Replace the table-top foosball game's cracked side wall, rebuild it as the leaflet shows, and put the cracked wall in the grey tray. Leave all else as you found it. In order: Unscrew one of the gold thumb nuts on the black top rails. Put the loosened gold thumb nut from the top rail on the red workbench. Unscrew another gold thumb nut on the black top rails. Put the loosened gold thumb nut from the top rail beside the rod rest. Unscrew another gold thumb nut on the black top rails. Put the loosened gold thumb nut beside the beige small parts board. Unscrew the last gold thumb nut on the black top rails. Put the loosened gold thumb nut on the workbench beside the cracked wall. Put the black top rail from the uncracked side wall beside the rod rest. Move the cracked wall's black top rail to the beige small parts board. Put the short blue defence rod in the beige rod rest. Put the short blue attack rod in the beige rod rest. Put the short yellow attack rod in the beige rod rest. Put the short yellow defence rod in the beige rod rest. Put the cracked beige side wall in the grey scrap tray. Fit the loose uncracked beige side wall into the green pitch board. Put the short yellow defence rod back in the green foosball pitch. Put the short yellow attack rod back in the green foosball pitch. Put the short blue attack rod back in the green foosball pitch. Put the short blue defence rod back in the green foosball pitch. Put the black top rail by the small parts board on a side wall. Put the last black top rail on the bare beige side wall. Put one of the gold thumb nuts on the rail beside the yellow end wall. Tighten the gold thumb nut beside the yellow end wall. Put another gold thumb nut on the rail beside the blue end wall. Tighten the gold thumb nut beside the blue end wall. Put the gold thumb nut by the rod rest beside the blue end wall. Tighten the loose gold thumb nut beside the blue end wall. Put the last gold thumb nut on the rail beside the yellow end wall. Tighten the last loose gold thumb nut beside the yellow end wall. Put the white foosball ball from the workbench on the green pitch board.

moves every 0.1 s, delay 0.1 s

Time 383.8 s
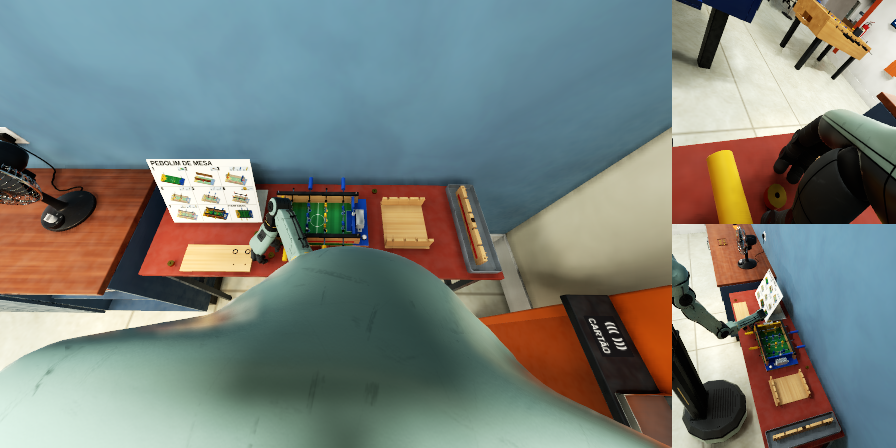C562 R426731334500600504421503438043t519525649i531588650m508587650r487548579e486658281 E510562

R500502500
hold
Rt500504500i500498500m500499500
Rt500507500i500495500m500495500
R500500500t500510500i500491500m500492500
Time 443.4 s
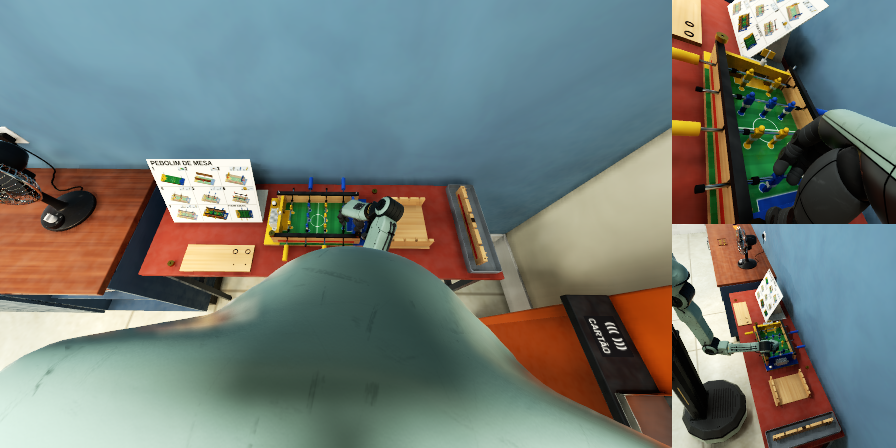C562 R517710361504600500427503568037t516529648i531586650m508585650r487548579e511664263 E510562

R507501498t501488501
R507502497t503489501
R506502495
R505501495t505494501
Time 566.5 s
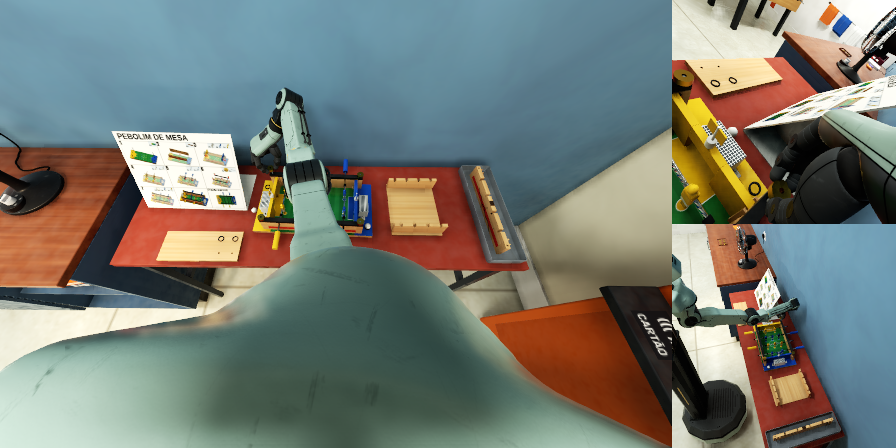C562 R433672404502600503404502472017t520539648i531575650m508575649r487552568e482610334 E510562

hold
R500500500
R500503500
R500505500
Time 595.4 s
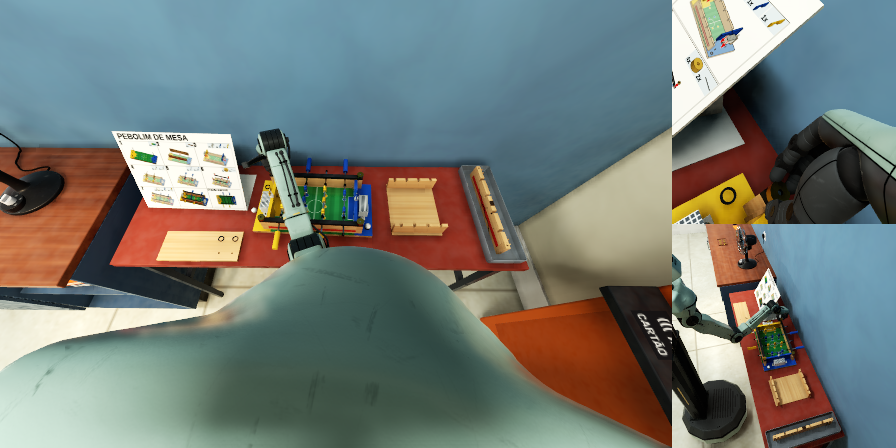C562 R437676406503600497471503596017t519537648i531574650m507573648r487551568e480647301 E510562

R499500500501535499500
R499500500500536499500
R499500500500535499500
R499500500500523498500
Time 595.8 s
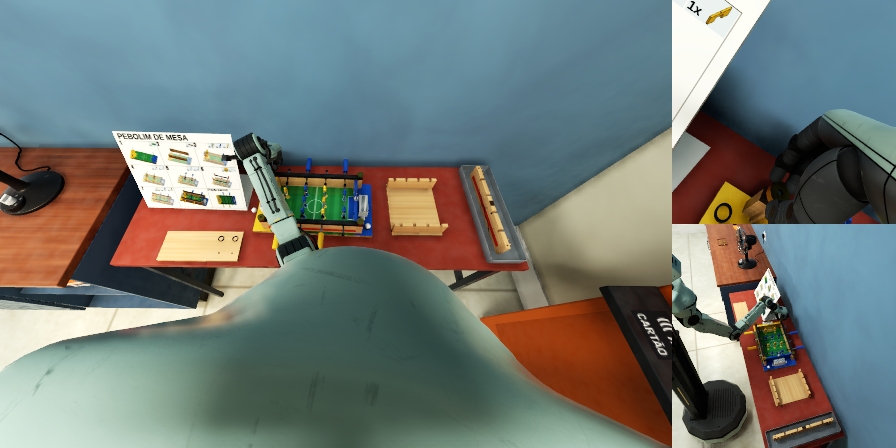C562 R438676404501600497524503597017t519537648i531574650m507573648r487551568e473645300 E510562

R499500500500509498500
R499500500500502499500
hold
R499500500500501500500t503509498i498494499m501497500r499501500
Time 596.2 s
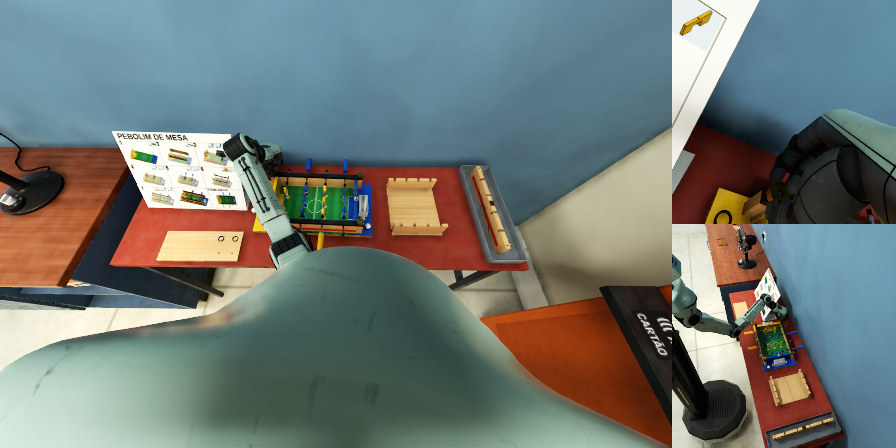C562 R438676404502600497532503595017t519537648i531574650m507573648r487551568e471644300 E510562

R499500500500512500500
R499500500499524500500t503508498i499495498m500497499r500501500
R499501500499520499500t501504499i500497499m499499499
R499500500500509499500t500501500i501500499m499500499r501499500
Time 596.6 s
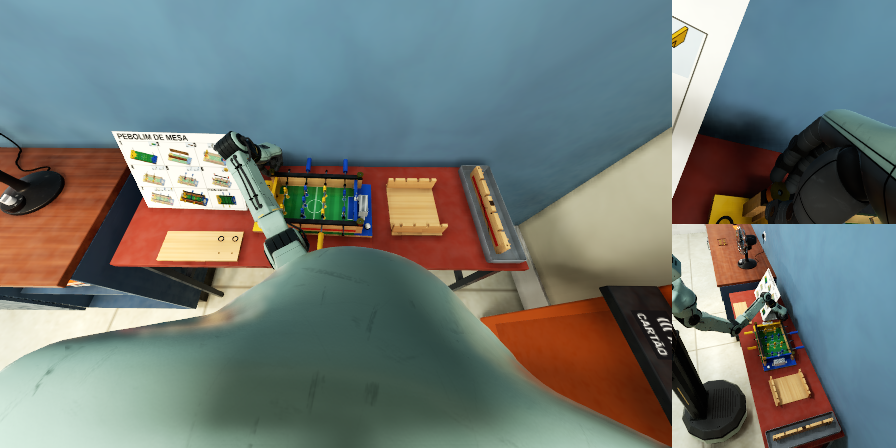C562 R438676403501600496554503584018t519536648i531574650m508573649r486552568e467640303 E510562

R499500500t500499500i500501500
Ri500501500m500501500
Rt501499500i500501500
Rt501498500i500502500m500502500
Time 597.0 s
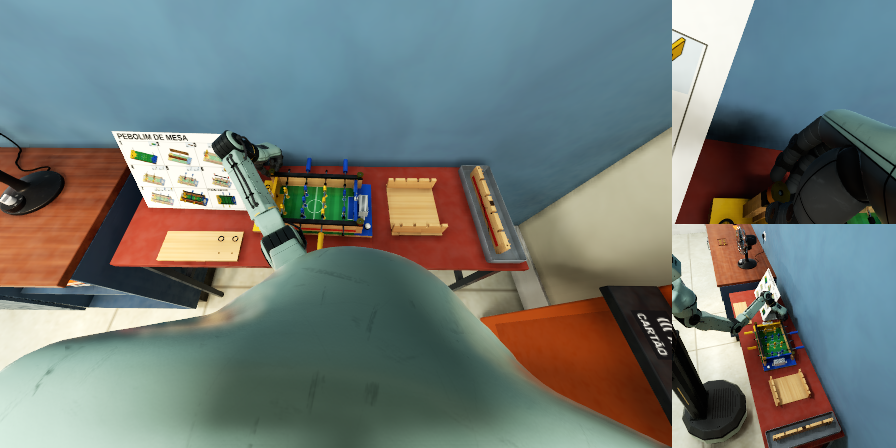C562 R438676403501600496555503583021t518535649i531576650m507575649r487551568e466640303 E510562

Rt501494500i500507500m500507500r500499502
Rt501492500i500509500m501512500r500499506
Rm501510501r500497508
Rt500497500m501504501r500498507
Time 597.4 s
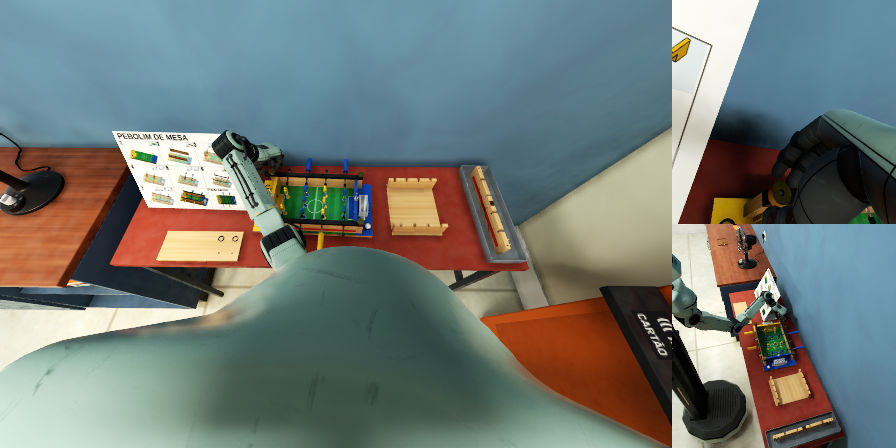C562 R438676403501600496555503583038t519528649i531584650m508585649r487549573e466640303 E510562

Rr500499506
hold
hold
R500500500500484500500r500501501
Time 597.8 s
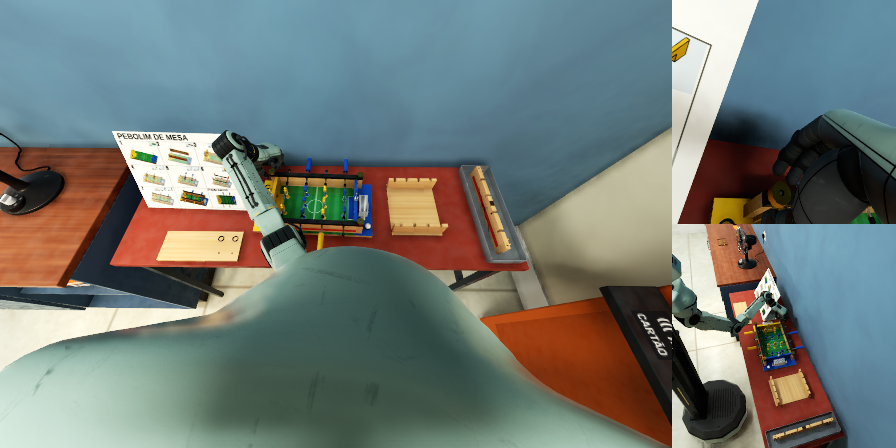C562 R438676403501600496555503583039t519527649i531585650m508585650r487548579e467640303 E510562

R500500499500469500500
R502500499500464500500
R502499500500464501500
R501500500500464501500
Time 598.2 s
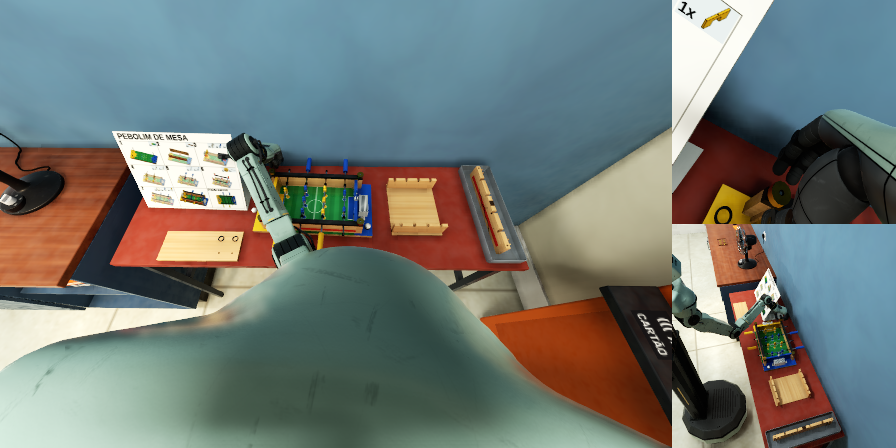C562 R437676405503600497508503600039t519527649i531585650m508585650r487549579e475646300 E510562

R500500500500465501500
R501500500500465501500
R501500499500465501500
R501499500500466501500
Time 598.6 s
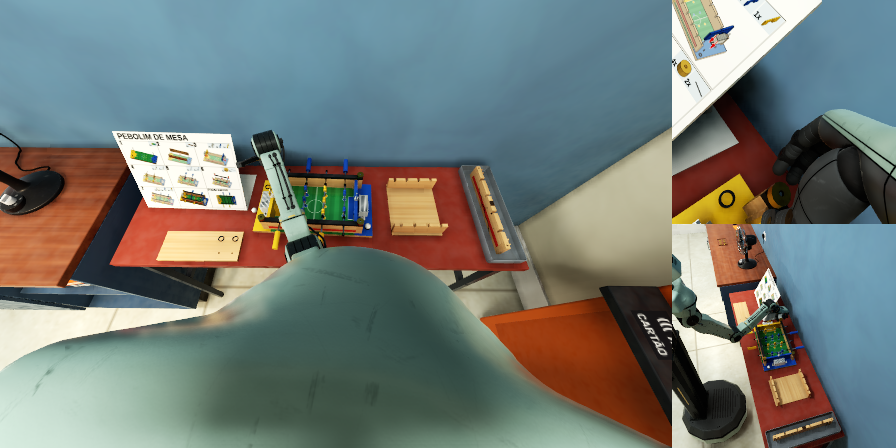C562 R436676406504600499456503590039t519527649i531585650m508585650r487549579e482646302 E510562

R501500500500465501500
R501500500500465501500
R501500500499464501500
R501499501499464500500
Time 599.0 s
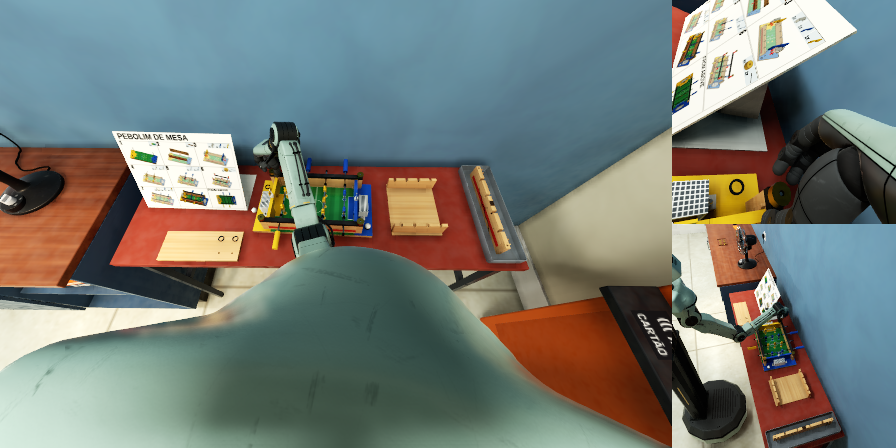C562 R434676406504600501416503554039t519527649i531585650m508585650r487549579e485640311 E510562

R501499501500464500500
R501499500500468501500t500504500i499496500m500496500
R500499500499474501500t500507500i499493500m500492500
R500500500499478500500t500510500i500490500m500490500
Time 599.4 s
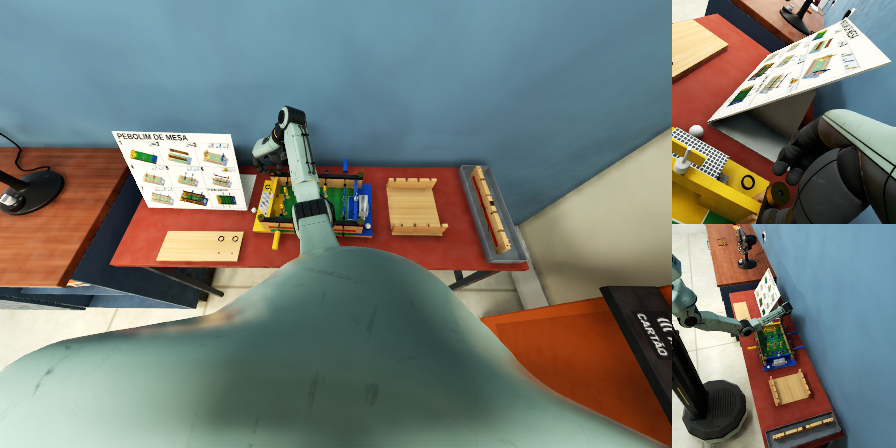C562 R433676405503600503401503514036t519529649i531583650m508583650r487549579e485631320 E510562

R500500501499480500500t500510500i500495500m500495500
R500499501500480500500t500504500i500495500m500495500
R500499500500485500500t500501499i500499499m500498499
Rt500505498i500496499m500496499r500500499
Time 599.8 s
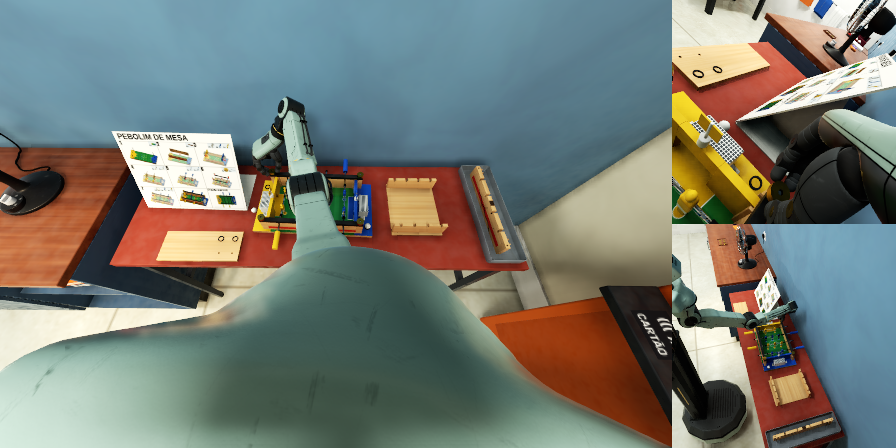C562 R432676405502600503402503481021t520535649i531575650m508575650r487549579e483615331 E510562

R500500500500505500500t501512496i499494498m499495497r500500496
R500499500500515500500t501515496i499494499m499494498
R500499500500520500500r500500496
R500499499500521500500t502514496i499494498r500500497
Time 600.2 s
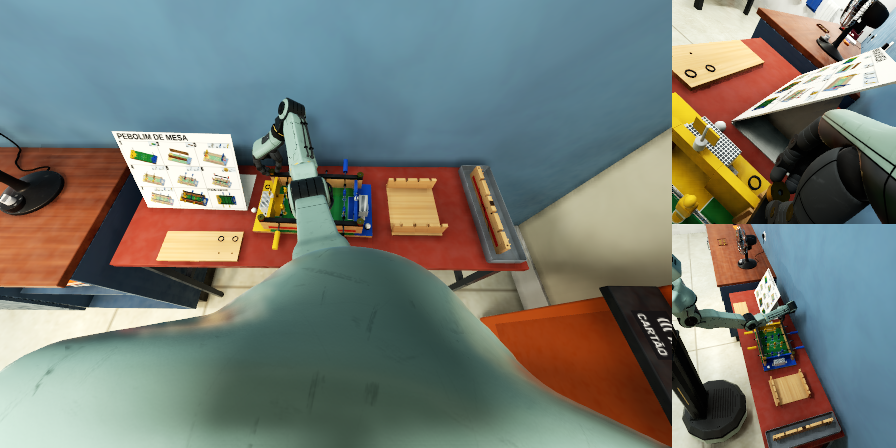C562 R433676405503600503400503499018t519537648i531574650m508573649r487549575e484623326 E510562

R500499499500522500500i499493498m500494498r500500497
R500500500500528500500t503515496r500500497
R500500500500533500500r500501497
R499499499501535500500
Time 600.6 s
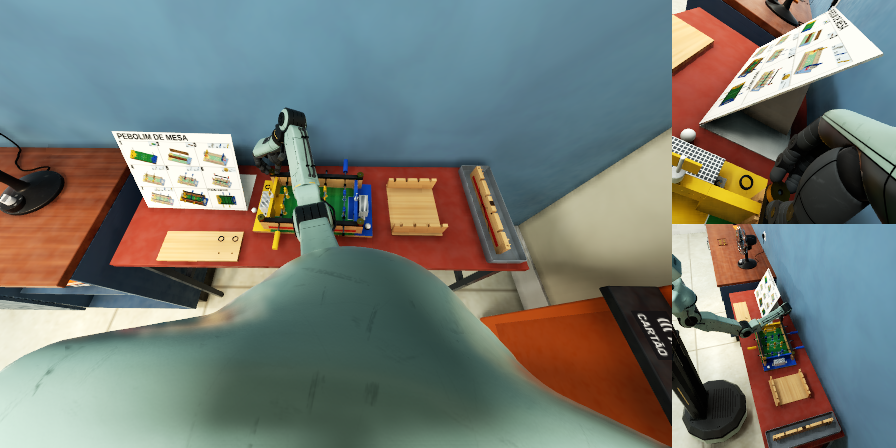C562 R434676406504600501406503534018t518537648i531574650m508574650r487549572e486633318 E510562

R499500499501535500500r499501497
R499500500500536500500
R499500500500536499500
R500500500500535499500t506515496m500492497r500502498
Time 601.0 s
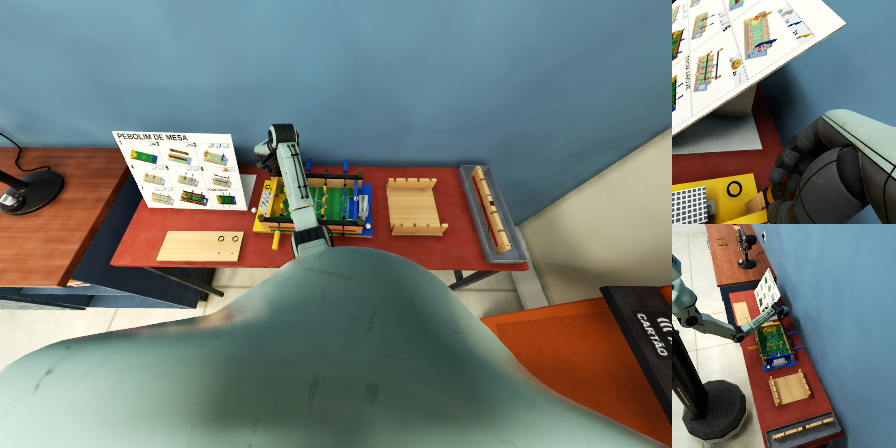C562 R436676406503600499442503582018t517537648i531572649m508574650r486550569e483645304 E510562

R499500500500535499500
R499500500500535499500
R499500500500535499500
R500501500500535499500
